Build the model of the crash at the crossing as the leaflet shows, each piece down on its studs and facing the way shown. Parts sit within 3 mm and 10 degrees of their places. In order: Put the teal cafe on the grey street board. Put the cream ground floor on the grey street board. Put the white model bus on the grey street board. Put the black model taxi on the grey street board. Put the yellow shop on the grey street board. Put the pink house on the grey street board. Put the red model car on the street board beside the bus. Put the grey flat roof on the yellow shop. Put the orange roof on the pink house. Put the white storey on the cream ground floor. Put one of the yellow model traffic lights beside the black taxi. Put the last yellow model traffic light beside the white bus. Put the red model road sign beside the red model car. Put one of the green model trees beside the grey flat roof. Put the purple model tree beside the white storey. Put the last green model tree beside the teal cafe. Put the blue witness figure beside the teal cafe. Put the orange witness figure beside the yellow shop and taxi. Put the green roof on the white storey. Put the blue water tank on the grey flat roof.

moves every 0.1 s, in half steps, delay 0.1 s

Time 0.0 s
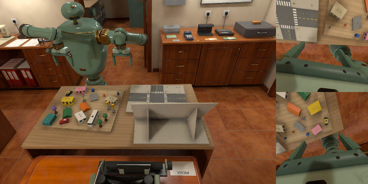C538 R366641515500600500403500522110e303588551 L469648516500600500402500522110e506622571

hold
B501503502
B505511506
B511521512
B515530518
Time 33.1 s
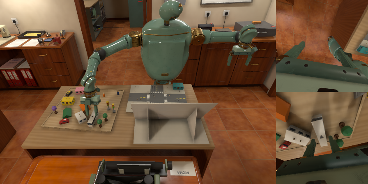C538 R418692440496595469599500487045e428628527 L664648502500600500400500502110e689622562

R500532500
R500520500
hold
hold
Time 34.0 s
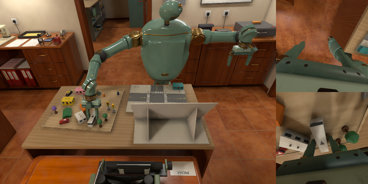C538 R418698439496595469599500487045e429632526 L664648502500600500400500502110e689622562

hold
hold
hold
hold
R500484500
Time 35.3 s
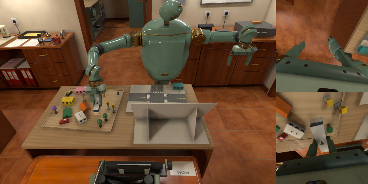C538 R432676445500595469600501504031e424622533 L664648502500600500400500502110e689622562

R608498547501460498500
R608500547500460500500
R608500545500460500500
R610500545502460499500
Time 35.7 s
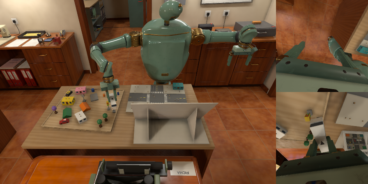C538 R455675454509595470595501531031e422622536 L664648502500600500400500502110e689622562

R610500547502462499500e508494486
R608500547501462498500
R608498547501460498500
R610500547500460500500
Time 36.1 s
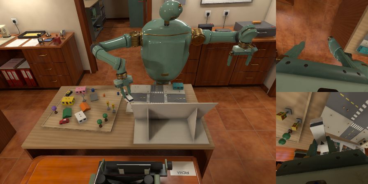C538 R478675463517595474582500557031e423621534 L664648502500600500400500502110e689622562

R608500547500462500500
R605500548502462499500
R607500549502460499500
R606500546500460500500
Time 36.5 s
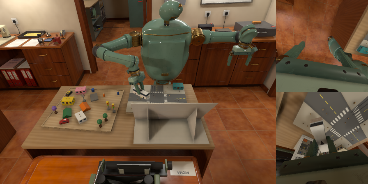C538 R501675472524595481563500578031e428622526 L664648502500600500400500502110e689622562

R606498546500462500500
R605498548501462498500e555496448
R603502547501462498500
R601510547501462498500
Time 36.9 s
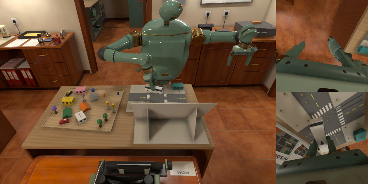C538 R524676482528595488538500592031e439622515 L664648502500600500400500502110e689622562

R600522545501464498500
R587542539501468498500
R571558531500474500500
R544560520498484499500
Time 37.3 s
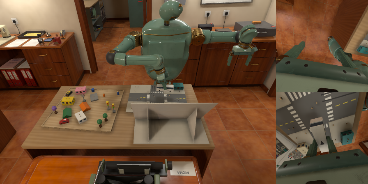C538 R544683490530595496514500599031e454624505 L664648502500600500400500502110e689622562

R520550509499494498500
R505530503
R500512500
R498502499
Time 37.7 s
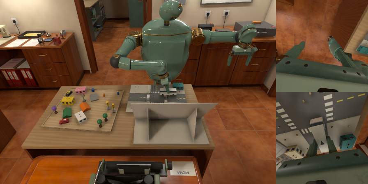C538 R548692492531595497509500600031e460631502 L664648502500600500400500502110e689622562

hold
hold
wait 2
R503504503500498494500
R505510503499498487500
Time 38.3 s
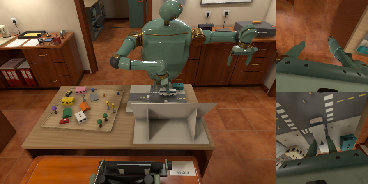C538 R548692492531595497509500600031e460631503 L664648502500600500400500502110e689622562

R503510503
R501506502499500496500
R500506500
R500508500
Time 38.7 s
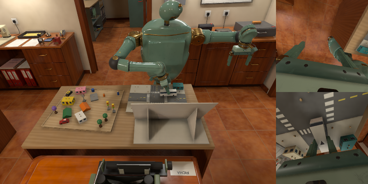C538 R549694493537593497508500600031e458635504 L664648502500600500400500502110e689622562

R500510500
R499514502
hold
hold
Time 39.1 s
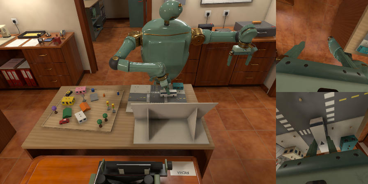C538 R549695492537593496508501600032e458635504 L664648502500600500400500502110e689622563

R498512501
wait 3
R498510501
R498508501
R498506501
R499506502
R498504499
hold
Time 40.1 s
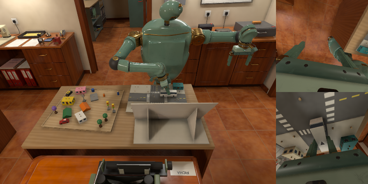C538 R549695492537593497508500600031e458635504 L664648502500600500400500502110e689622562

R496506499
R496506501
hold
R495504503
R497506505
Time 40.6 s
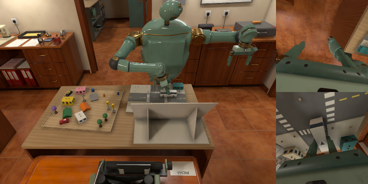C538 R549695492537593497508500600031e458635504 L664648502500600500400500502110e689622562

hold
R501506504
R503504505
hold
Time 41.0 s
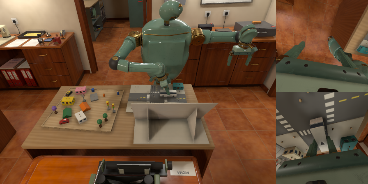C538 R549695493537593496509501600031e458635504 L664648502500600500400500502110e689622562

R501504502
R501506502
hold
R499506502502502501500
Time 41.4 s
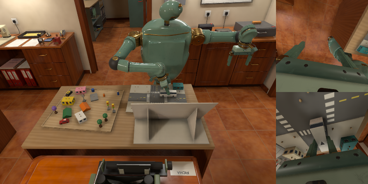C538 R549695493537593496509501600031e458635504 L664648502500600500400500502110e689622562

R503504503
R505504503
R508506502
R510506501
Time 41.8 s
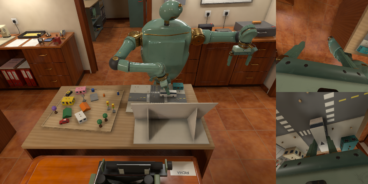C538 R549695492536593496510500600031e458635504 L664648502500600500400500502110e689622562

R512504501
R510504501
R506504500
R502504501
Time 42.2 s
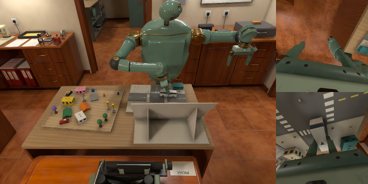C538 R549695492535594497510500600031e459635504 L663648502500600500400500502110e689622562

R500504500
R498504501
R498506501
hold
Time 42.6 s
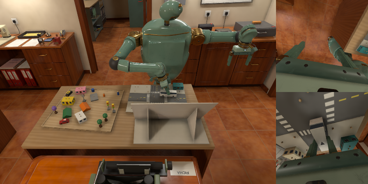C538 R549695492536593497509500600031e458635504 L664648502500600500400500502110e689622563

hold
R502500501
R502502501
R500506500498500499500
hold
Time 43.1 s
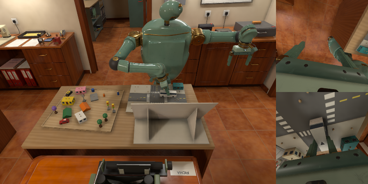C538 R549696492536593497509500600031e458636504 L664648502500600500400500502110e689622562

R500506500
R500506500
R500506500500500500500
hold
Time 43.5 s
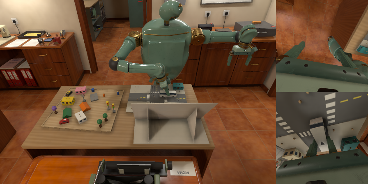C538 R549697492537593496509500600031e458636505 L664648502500600500400500502110e689622562

R499506502
R499506502500500500500
hold
R500498500
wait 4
R499500502500500500514
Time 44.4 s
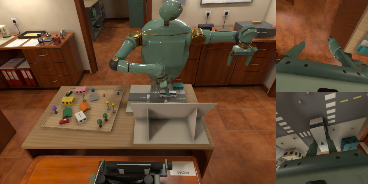C538 R548697492537593496509500600031e457636505 L664648502500600500400500502110e689622562

R499500502500500500513
hold
hold
R500498500
R500486500
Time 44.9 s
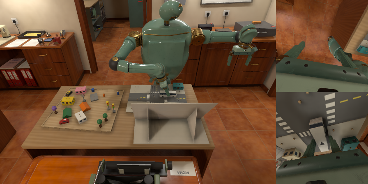C538 R548697492537593496509500600044e457636505 L664648502500600500400500502110e689622562

R498472499
R491456502
R481448503499500502500
R451460506500502506500
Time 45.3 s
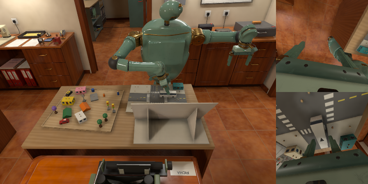C538 R548691492537593496509500600044e456633505 L664648502500600500400500502110e689622562

R421480509502504509500
R400492509501504511500
R392500511501504511526
R387502512501504513500
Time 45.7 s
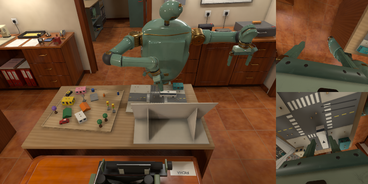C538 R533685494532595496512500599044e445627510 L664648502500600500400500502110e689622562

R387502512503504513500
R385502512503504513500
R387502512503504513500
R385502512503504513500
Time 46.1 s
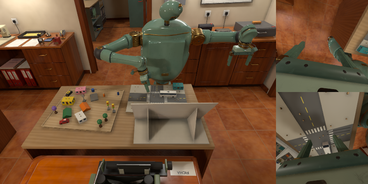C538 R509686496524597496515500599070e429624525 L664648502500600500400500502110e689622563

R387502512503504513500
R387502512503504513500
R387500512503504513500
R385500512503504513500
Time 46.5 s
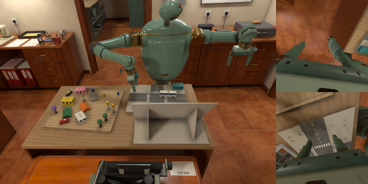C538 R485686499516599497517500598070e419622543 L664648502500600500400500502110e689622563

R385502512503504513500
R385502512502504515500
R387500512502504515500
R386500510503504513500
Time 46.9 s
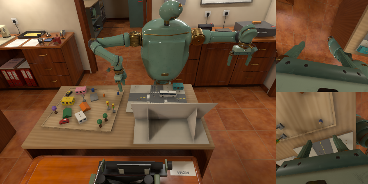C538 R462686502508600498520500598070e414621560 L664648502500600500400500502110e689622562

R386500510503504513500
R385502512503506513500
R385500512503506513500
R385500512503504513500
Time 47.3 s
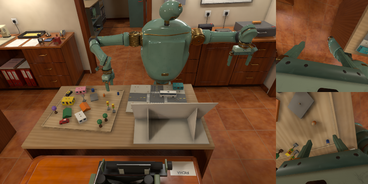C538 R438686505499600500523500597070e412622571 L664648502500600500400500502110e689622562

R385500512505504514500
R385500512505504514500e501504519
R385500512503504513500e500506515
R385500512503504513500e500502508
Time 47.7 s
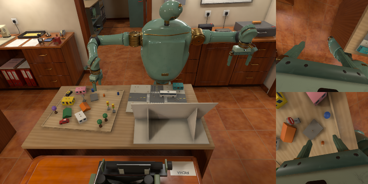C538 R414686507491600503526500596070e412622577 L664648502500600500400500502110e689622562

R385498512503504513500
R385498514503504513500
R383500513505504514500
R385504512505504514500
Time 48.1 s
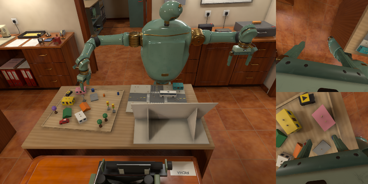C538 R390686510483598505529500596070e412622578 L664648502500600500400500502110e689622562

R385508512503504513500
R389516513503504513500
R398526511503504513500
R426536508501502511500
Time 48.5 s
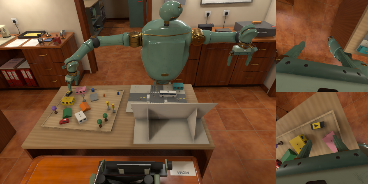C538 R366688513476597508532500595070e412622572 L664648502500600500400500502110e689622562

R455538505502502507500e504504470
R479526503e503498480
R494510500
hold
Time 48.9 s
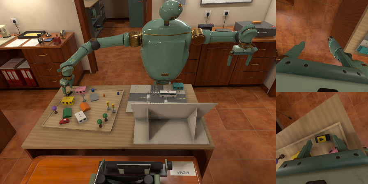C538 R355694514472595511534500594070e413623564 L664648502500600500400500502110e689622563

hold
hold
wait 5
R502500501
hold
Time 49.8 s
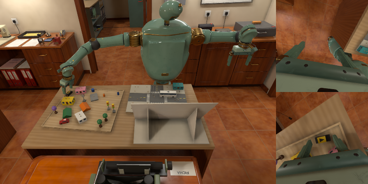C538 R355695514471595510534500594070e413623564 L664648502500600500400500502110e689622563

hold
hold
R499508502
R499516502
R499524502
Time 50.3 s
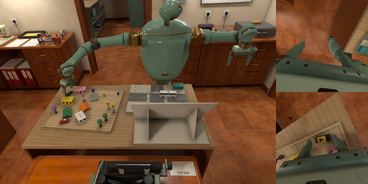C538 R355695515471595510534500594070e413623564 L664648502500600500400500502110e689622563

R499528502
R499524502
R500516500
hold
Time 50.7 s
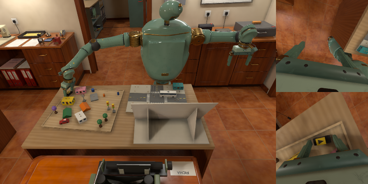C538 R355701515471595511534500594070e413625563 L664648502500600500400500502110e689622563

hold
hold
R499500502500498500478
hold
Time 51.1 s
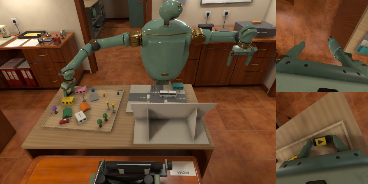C538 R355702515471595510534500594070e413625562 L664648502500600500400500502110e689622563

hold
hold
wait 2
R500490500
R500480500
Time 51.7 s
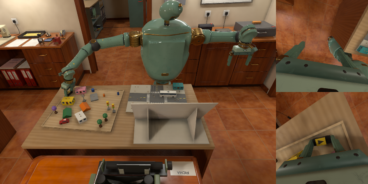C538 R355702515471595510533500594057e413625562 L664648502500600500400500502110e689622563

R502466501
R500456500
R499462502
R499474502
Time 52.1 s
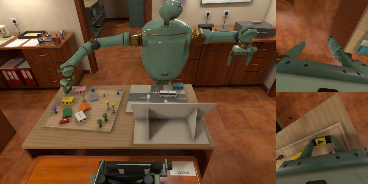C538 R355694515471595510533500594057e413623565 L664648502500600500400500502110e689622563

hold
R500496500
hold
hold
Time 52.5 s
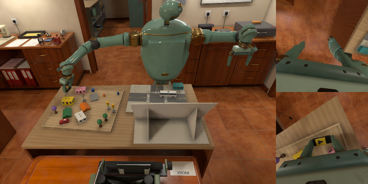C538 R355692515471595510533500594057e413623566 L664648502500600500400500502110e689622563

hold
B500495500
B500487500
B500478500
R496504501498500499500 B499470500
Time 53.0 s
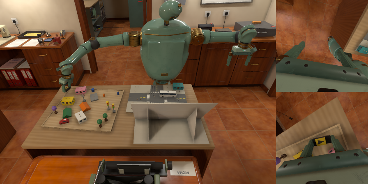C538 R354692515471595510533500594057e410623566 L662649502500600500400500502110e687622563

B499463500
B499457499
B499452499
B499449500
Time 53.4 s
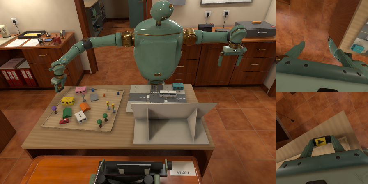C538 R338692516471595510533501594057e395623567 L646649503500600500400500502110e672622563

R498500501 B499448500
B499449499
B499450499
B499455500
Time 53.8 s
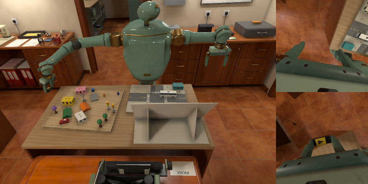C538 R315692517471595510533501594057e373623568 L624648503500600500400500503110e650622564

B499461500
B499468499
B500476499
B500485500
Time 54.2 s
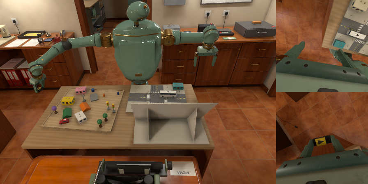C538 R298692519471595510533500594057e356623570 L606648504500600500400500503110e633622565

hold
hold
hold
hold
